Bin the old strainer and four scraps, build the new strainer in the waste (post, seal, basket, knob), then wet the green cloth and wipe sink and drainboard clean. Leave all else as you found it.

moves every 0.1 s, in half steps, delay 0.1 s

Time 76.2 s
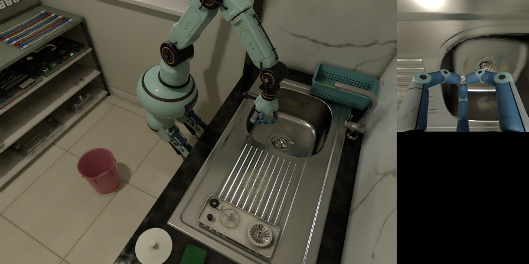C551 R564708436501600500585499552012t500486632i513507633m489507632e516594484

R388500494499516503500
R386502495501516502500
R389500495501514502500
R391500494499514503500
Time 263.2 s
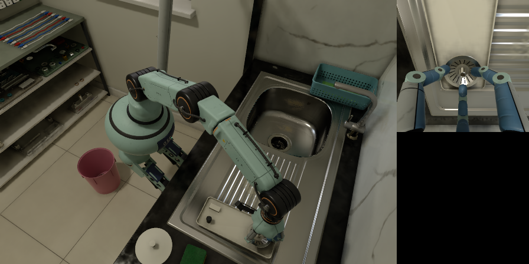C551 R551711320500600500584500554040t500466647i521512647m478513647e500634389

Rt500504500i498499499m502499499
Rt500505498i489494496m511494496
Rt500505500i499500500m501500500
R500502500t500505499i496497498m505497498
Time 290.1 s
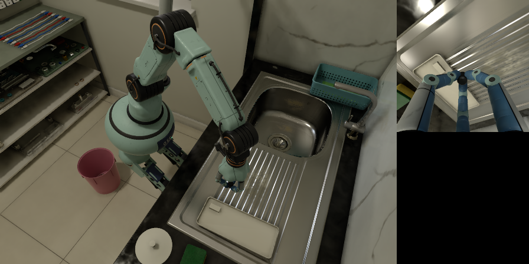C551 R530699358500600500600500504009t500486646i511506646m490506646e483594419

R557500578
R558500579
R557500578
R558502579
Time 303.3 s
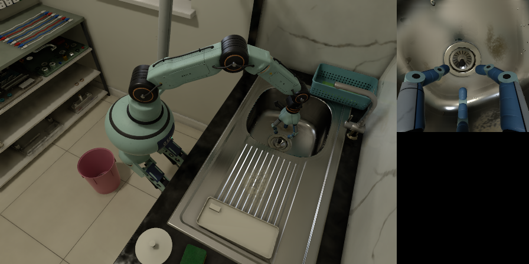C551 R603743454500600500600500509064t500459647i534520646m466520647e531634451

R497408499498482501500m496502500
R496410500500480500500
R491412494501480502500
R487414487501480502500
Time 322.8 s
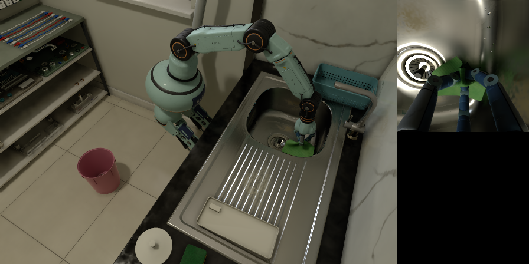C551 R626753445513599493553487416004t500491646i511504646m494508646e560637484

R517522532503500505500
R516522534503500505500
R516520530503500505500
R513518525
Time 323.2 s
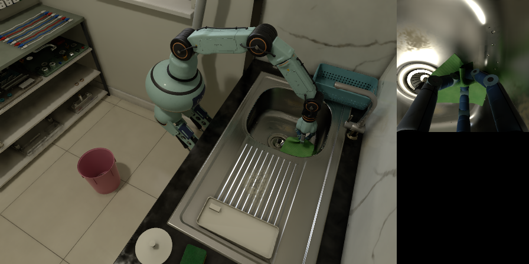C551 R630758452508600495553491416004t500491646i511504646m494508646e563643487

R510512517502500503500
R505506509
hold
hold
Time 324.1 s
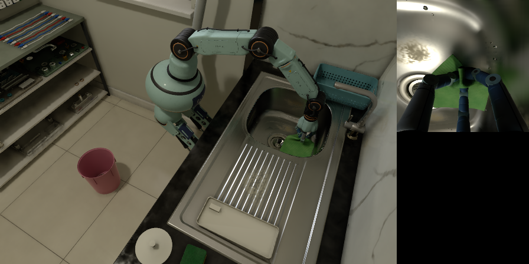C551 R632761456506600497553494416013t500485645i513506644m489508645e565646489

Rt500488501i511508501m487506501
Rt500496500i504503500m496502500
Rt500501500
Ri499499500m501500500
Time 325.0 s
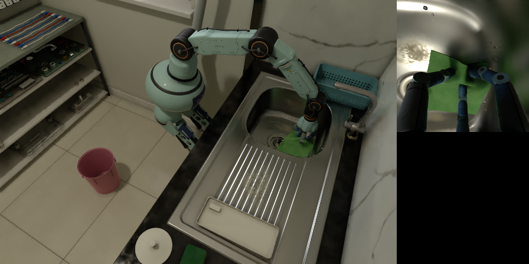C551 R632761456506600497553494416030t500476645i519511644m481511644e565646489

Ri501501501m498501501
Ri502501501m499501501
Rm499501501
R498492501499500498500t500505498i495497498m506497498
R494476501497496495500t500513495i485491493m515491493
R489460502495494491500t500519491i476486486m523487486
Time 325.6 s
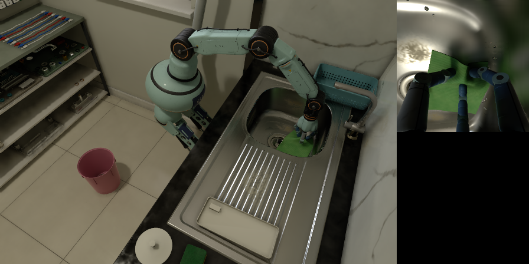C551 R631760456507600496554493416027t500478645i518511645m482510645e565645489

R487446501494492490500t500516493i481489489m519489489
R484438501492486491500t500508498i490495496m510495496
R482436502489480493500t500504500i494498499m506498499
R483436503486474497500t500501500i497499500m503499500
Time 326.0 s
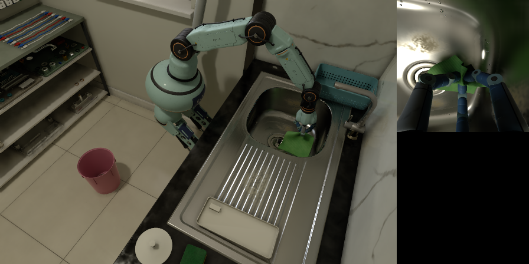C551 R629748456515598491560484422006t500488642i509504641m491504641e560632491

R485436507485472498500t500500501i499500501m502500501
R485438507483470499500t500499501i501501501m500501501
R481440507484468501500t500498502i502502502m499502502
R482444504484468501500m498502502
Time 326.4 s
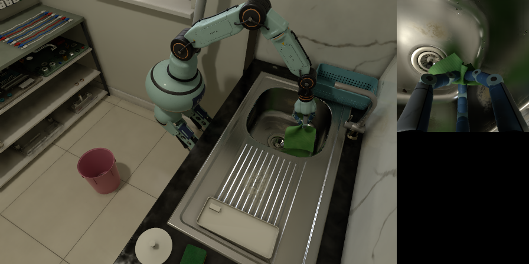C551 R625734457520597483576474440009t500486644i511506643m490505643e554618495

R485442502483470499500i502501502
R490442504483470499500t500499501m498501501
R498444504482470502500i501501501
R507448503479474504500i501501501
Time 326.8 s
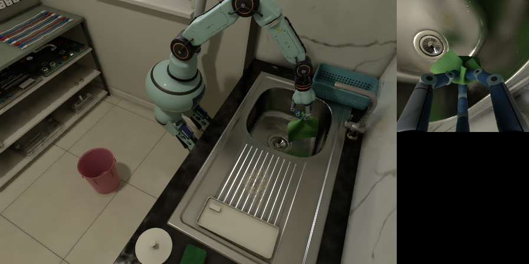C551 R622721458526594476587467464015t500484646i513507645m487507645e546607500

R515452505475482508500
R522452505471486511500
R531450505467488511500m499501501
R535452504467488511500
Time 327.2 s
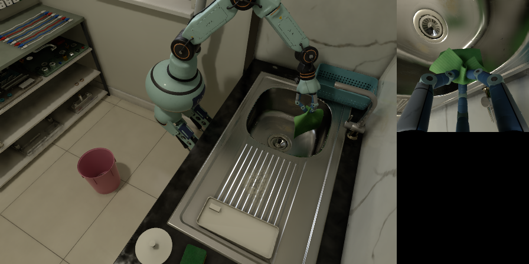C551 R626709459525589461593467483016t500484646i514508646m487507646e543603505

R538454505467488511500
R538454505469488510500
R537456503469490510500
R539462499467488511500
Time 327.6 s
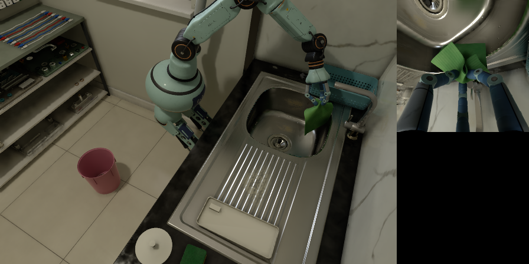C551 R634699459522579443596473500017t500484646i514508646m486508647e547604510

R539468495467488511500
R541472482468492513500
R542476469469496514500
R547482457468500517500
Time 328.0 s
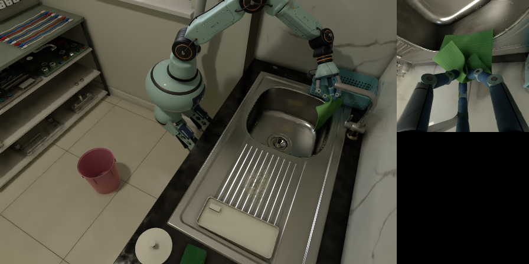C551 R643691456520565427598484512017t500484646i514508646m485508647e553610513

R548490447468502517500
R544498449471502513500
R531498462479502508500
R519498477487500506500t500495500i505503500m496503500
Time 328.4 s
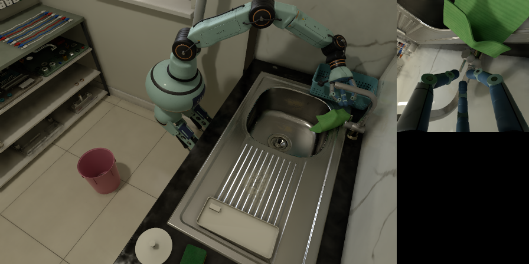C551 R653689445512550414599498513017t500484646i514508646m486508647e564625512

hold
Rm496502500
hold
hold
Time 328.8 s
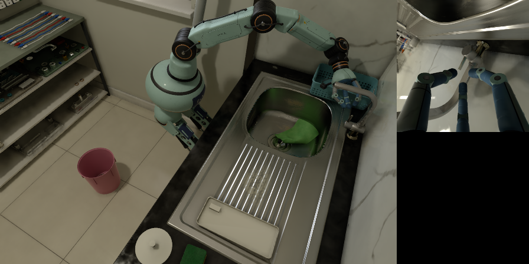C551 R654688443511547412599500513027t500479646i518511646m482511647e566630511

hold
hold
hold
R500502496
R500506488
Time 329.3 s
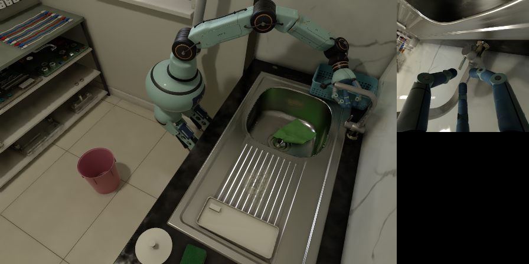C551 R654688443511547412599500513027t500479646i519511646m481511647e566629511

R500512481
R500514477
R501512478
R503512482
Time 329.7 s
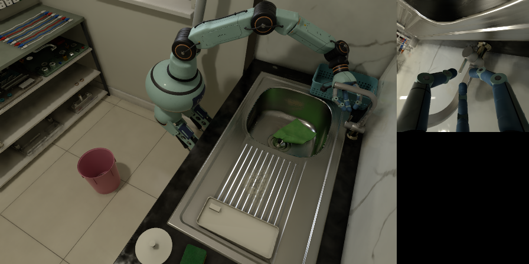C551 R654690439511547412599500513027t500479646i519511646m481511647e567631509

R502510485
R501508486
R501508486
R502508487
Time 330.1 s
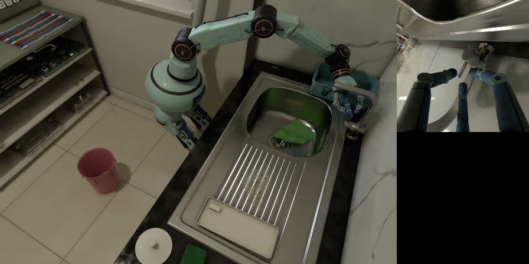C551 R654692436511547412599500513027t500479646i519511646m481511647e567633507

R501506490
R500504493
hold
R502500499
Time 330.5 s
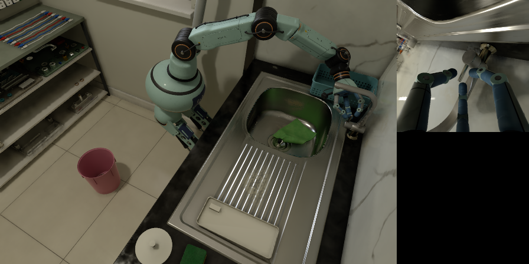C551 R655694433511547412599500513027t500479646i519511646m481511647e568635506

hold
hold
hold
Rt500504500i496498500m504498500
hold
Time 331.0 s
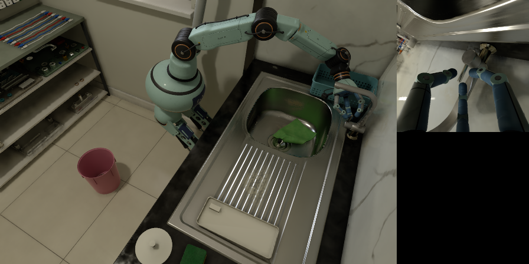C551 R655694433511547412599500513027t500479646i519511646m481511647e568635506

Rt500504500i496498500m504498500
Rt500504500i496497500m505497500
Rt500504500i496497500
Rt500504500i496497500m505497500
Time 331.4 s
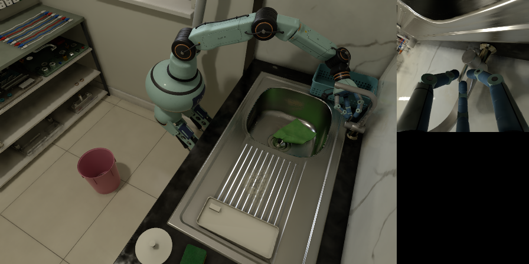C551 R655694433511547412599500513016t500484646i514508647m486508647e568635506

Rt500504501i496498500m501500500
Rt500500501i496498500
Rt500499500i496498500
Ri496497500
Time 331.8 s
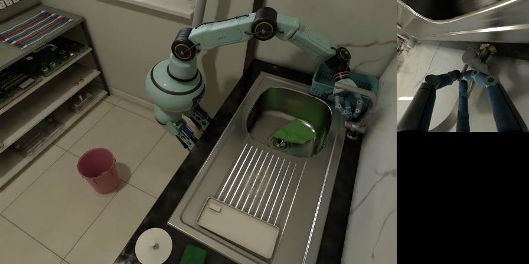C551 R655694433511547412599500513011t500486647i509506647m487508647e568635506

Rt500505498i497498498m505496498
Rt500510496i492495494m510493494
Rt500513494i488492491m514491491
Rt500512494m512492492
Ri492491493m509492494
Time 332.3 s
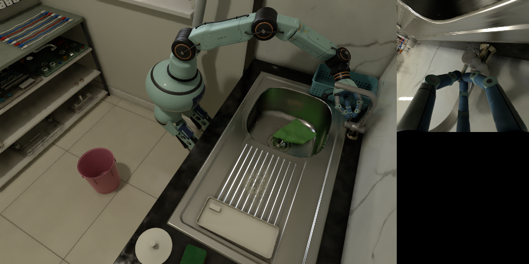C551 R655694433511547412599500513003t500488646i505506645m493506645e568635506

Rm508493495
Rt500512494
R498500501
R497500502
R495500503i493489494m507492495
R493502504
R492502502t500507496i493494495m508493495
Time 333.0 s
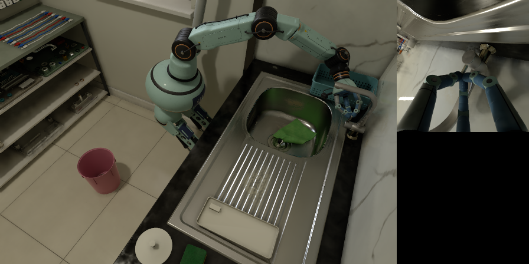C551 R654694434512547412599500513000t500493644i505503644m493505645e568634506

Rt500506497i491495495m509493494
Ri491494494m510492493
Rt500506497m510492493
hold
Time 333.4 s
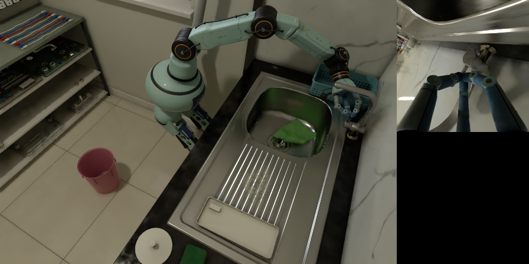C551 R654694434512547412599500513000t500493644i505504644m493507645e567634506

hold
hold
hold
hold
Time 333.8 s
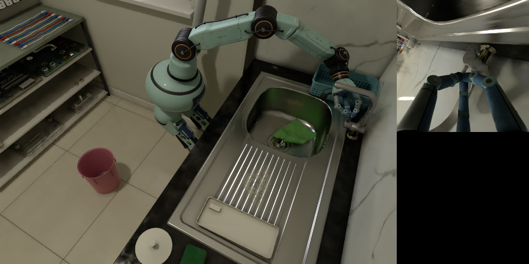C551 R654694434512547412599500513000t500493644i505504644m493507645e567634506

hold
hold
hold
hold
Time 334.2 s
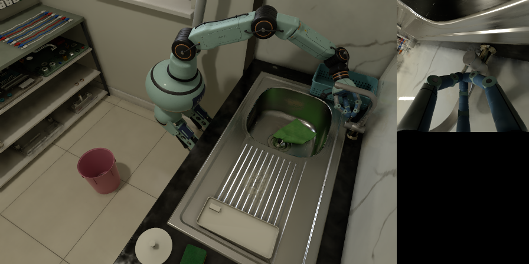C551 R654694434512547412599500513000t500493644i505504644m493507645e567634506

hold
hold
hold
hold
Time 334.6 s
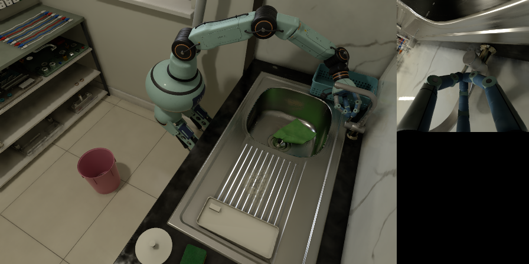C551 R654694434512547412599500513000t500493644i505504644m493507645e567634506

hold
hold
hold
hold
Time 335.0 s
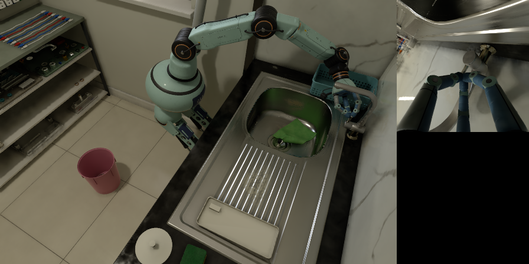C551 R654694434512547412599500513000t500493644i505504644m493507645e567634506

hold
hold
hold
hold
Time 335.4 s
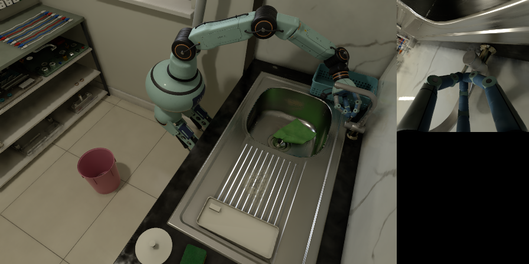C551 R654694434512547412599500513000t500493644i505504644m493507645e567634506

hold
hold
hold
hold
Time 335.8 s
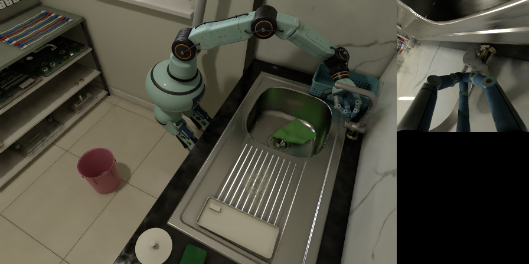C551 R654694434512547412599500513000t500493644i505504644m493507645e567634506

hold
hold
hold
hold
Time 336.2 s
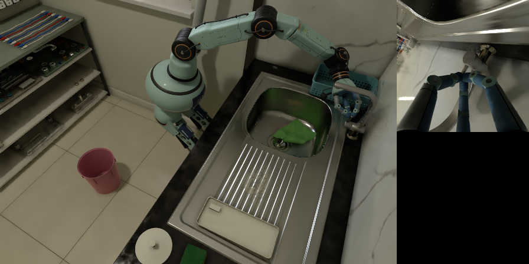C551 R654694434512547412599500513000t500493644i505504644m493507645e567634506

hold
hold
hold
hold
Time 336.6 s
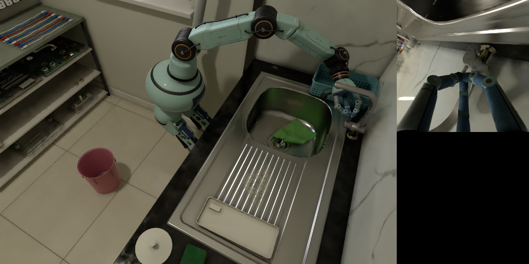C551 R654694434512547412599500513000t500493644i505504644m493507645e567634506

hold
hold
hold
hold
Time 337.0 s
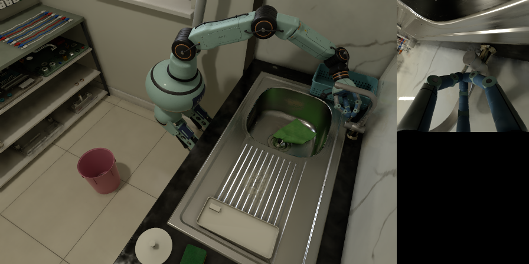C551 R654694434512547412599500513000t500493644i505504644m493507645e567634506

hold
hold
hold
hold
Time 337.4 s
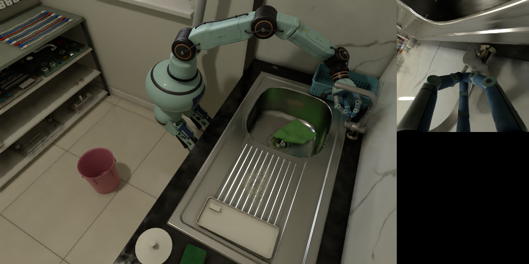C551 R654694434512547412599500513000t500493644i505504644m493507645e567634506

hold
hold
hold
hold
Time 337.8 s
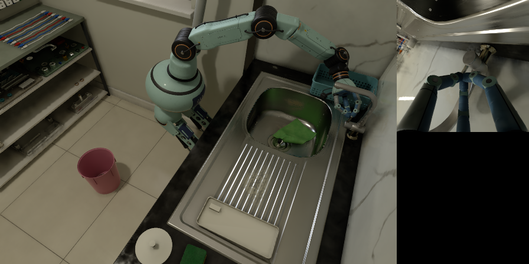C551 R654694434512547412599500513000t500493644i505504644m493507645e567634506

hold
hold
hold
hold
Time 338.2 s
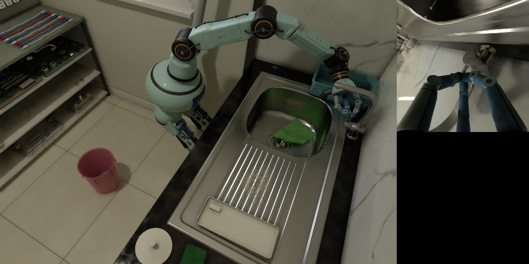C551 R654694434512547412599500513000t500493644i505504644m493507645e567634506

hold
hold
hold
hold
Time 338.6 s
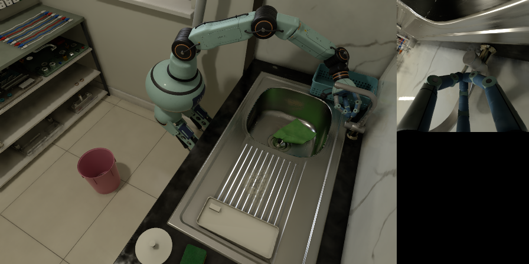C551 R654694434512547412599500513000t500493644i505504644m493507645e567634506

hold
hold
hold
R497502499
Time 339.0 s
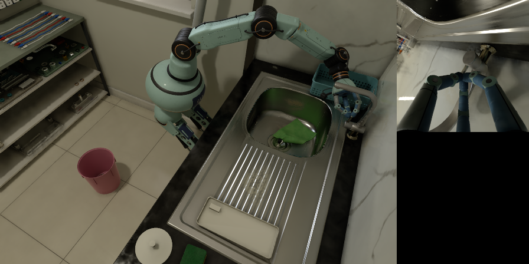C551 R654694434512547412599500513000t500493644i505504644m493507645e567634506

R495502496
R495502491
R493502488
R493504488
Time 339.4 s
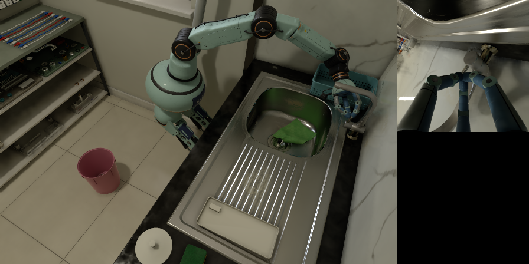C551 R654694433512547412599500513000t500493644i505504644m493506645e567634506

R493504488
R493506488t500500502i500499502m496501502
R494504490
R496504493t500502501
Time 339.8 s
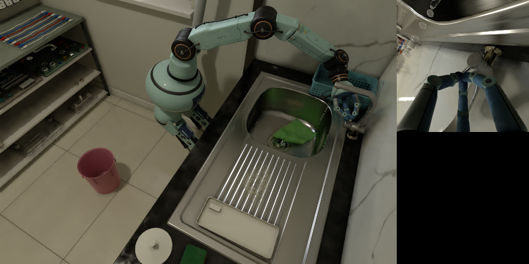C551 R652695430511547412599500513000t500492646i505503645m491505646e567633505

R497504495t500502500i501500501m500499500
R500502496t500505497i495497497m507496497
Rt500510495i490493494m512493494
Rt500512494i487492492m514492492
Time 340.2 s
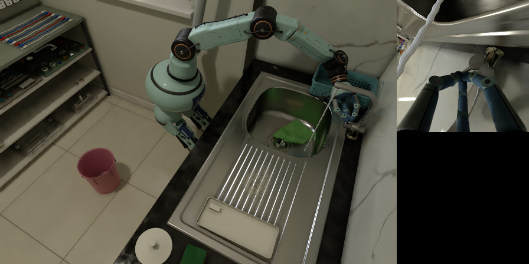C551 R652695430511547412599500513000t500492647i505504646m491505646e566633504

Rt500511494
Ri488492492
hold
R500500500
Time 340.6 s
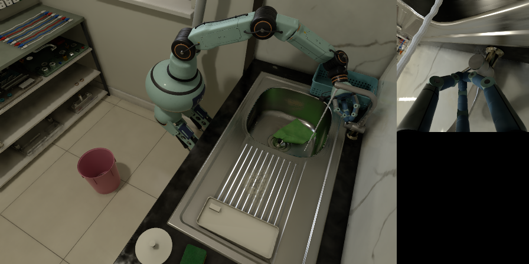C551 R652695430511547412599500513000t500493646i504504646m493504645e566633504

R497494514
R494488529
R492482545
R488480557502500499500
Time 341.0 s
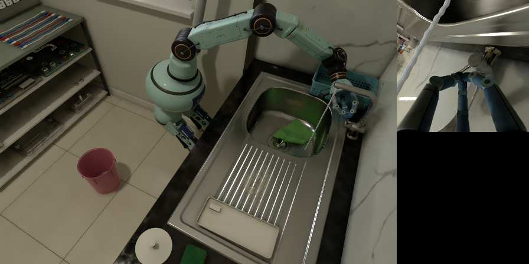C551 R651693434512547412599500513000t500493646i504504646m493504645e566631506

R482488567513496499500
R477498573527492498500
R469508575533490496500
R464516571534490498500
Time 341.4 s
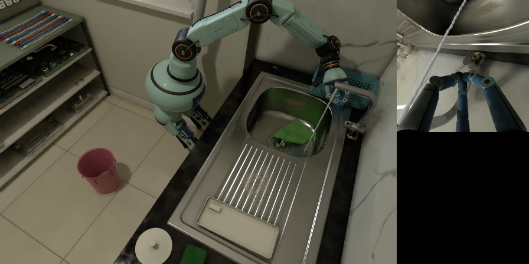C551 R647692449516557420598496517000t500493646i504504646m493504645e560620511

R464522560533488501500
R465530547534486502500
R465538531534484505500
R467540518530484507500
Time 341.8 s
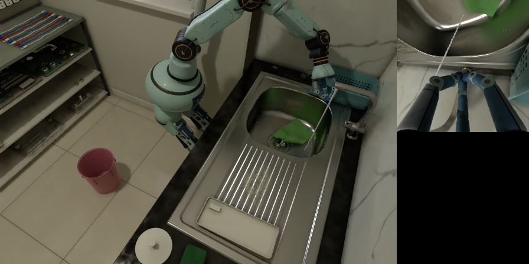C551 R639698462523575438596492526000t500493646i504504646m493504645e551608513

R481526507519490505500
R495508503508498502500
hold
hold
